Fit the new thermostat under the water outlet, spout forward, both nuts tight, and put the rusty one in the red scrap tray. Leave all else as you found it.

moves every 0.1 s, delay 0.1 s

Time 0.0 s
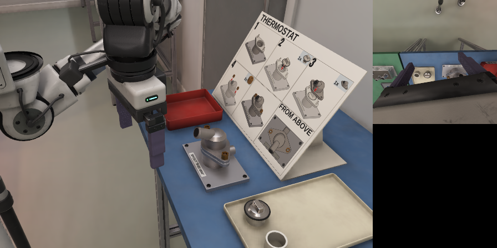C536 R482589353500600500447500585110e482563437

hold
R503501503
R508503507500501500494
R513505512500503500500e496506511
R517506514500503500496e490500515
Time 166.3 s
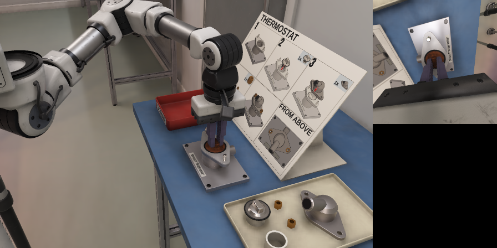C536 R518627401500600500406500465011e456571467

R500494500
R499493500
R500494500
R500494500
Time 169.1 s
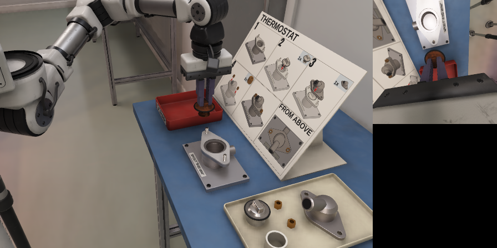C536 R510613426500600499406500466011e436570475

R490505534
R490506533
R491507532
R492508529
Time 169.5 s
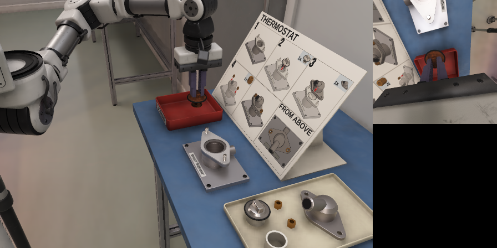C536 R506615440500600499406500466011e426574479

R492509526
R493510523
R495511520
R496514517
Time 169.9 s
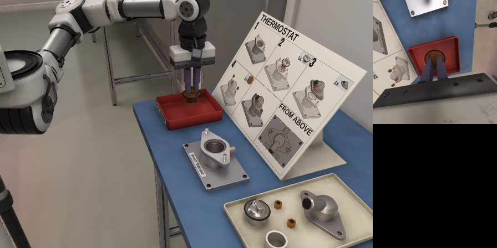C536 R503619450500600499406500466011e419578481

R496518514501500500500
R497519511
R498519510
R498517508
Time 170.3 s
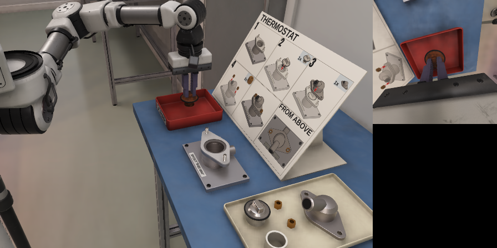C536 R502626454500600500406500466011e417581482

R497514506
R498508503
hold
hold
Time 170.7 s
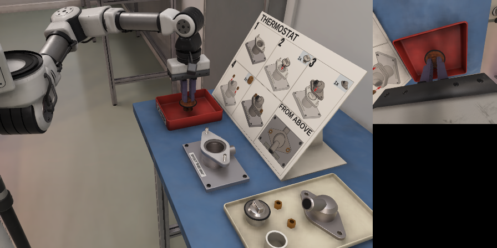C536 R501631457500600500406500466011e415584482

R500500500
R500502500
R500504500
R500504500
R500504500
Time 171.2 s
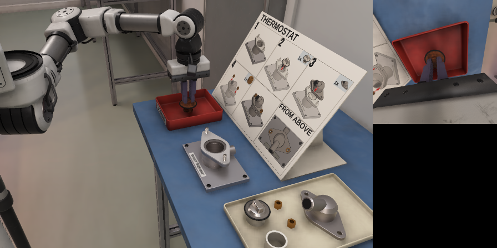C536 R501632457500600500406500466011e415585482

R500503500
R500502500
R500501500
R500501500
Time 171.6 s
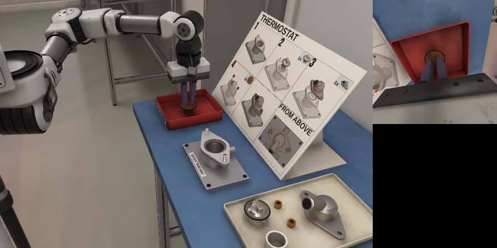C536 R501633457500600500406500466011e415585482

R500501500
R500502500
hold
R500500500
hold
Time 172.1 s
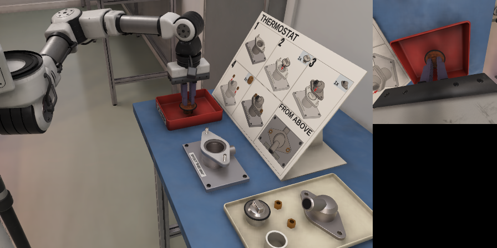C536 R501634457500600500406500466011e415586482

hold
hold
hold
hold
R500500500500500500514
R500500500500500500511
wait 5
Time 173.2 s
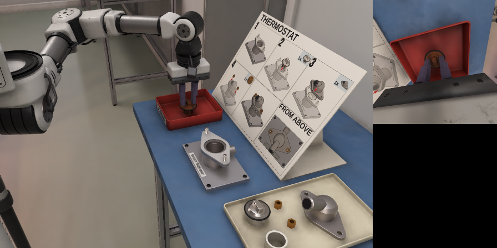C536 R501634457500600500406500466022e415586482

hold
R500492500
R500485500
R500481500
R500482499
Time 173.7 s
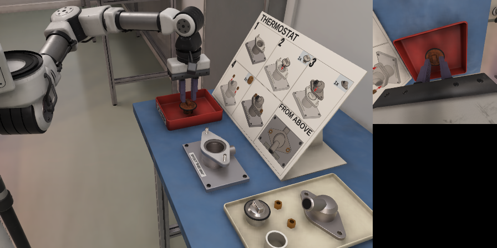C536 R501630457500600500406500466022e415584482

R502484494
R504486488
R507486479
R509487472499499500500
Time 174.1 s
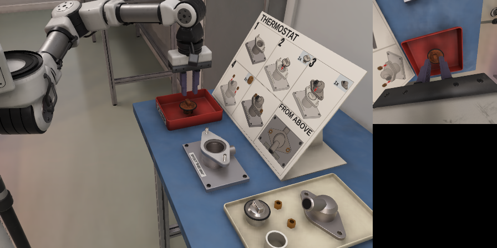C536 R502622452500600500406500466022e418579481

R512489465
R514491461500500500500
R515495460
R514498462
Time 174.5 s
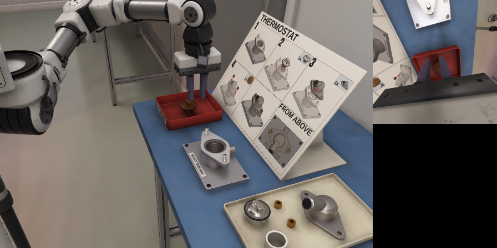C536 R507619438500600500406500466022e426576479

R513500463
R513500462
R514500461
R515500461
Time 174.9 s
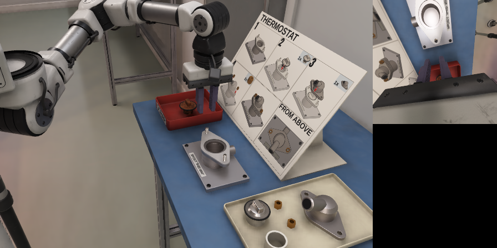C536 R513618422500600500406500466022e439572475

R515501460
R514501460
R514500460
R515499460
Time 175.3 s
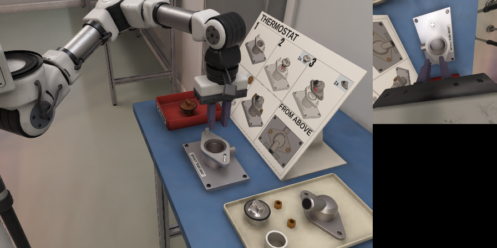C536 R520619403500600500406500466022e456569466

R514500460
R513500461
R513500463
R512500465
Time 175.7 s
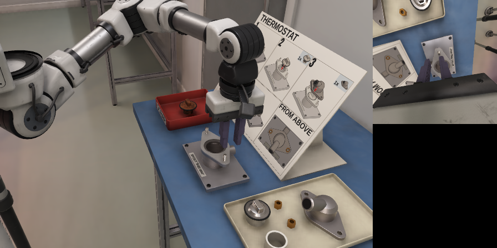C536 R526619387500600500406500466022e469567456

R512500467
R511500469
R511502471
R510505473
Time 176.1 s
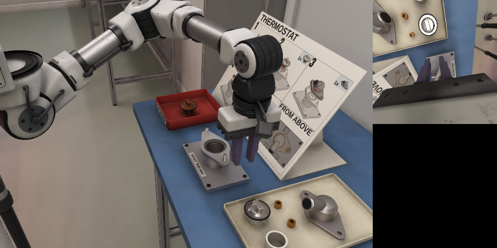C536 R531619375500600500406500466022e476566448

R509510475
R508513478
R507514480
R507515482
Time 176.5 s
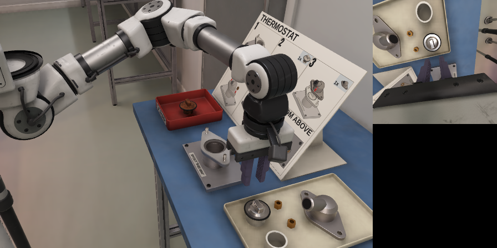C536 R535623365500600500406500466022e483568440

R506513484
R505510487
R502505492
hold
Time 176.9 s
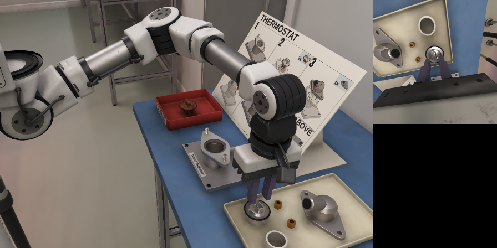C536 R537628358500600500406500466022e488571434

R500501500
hold
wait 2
R500501500500500500497
R500503500
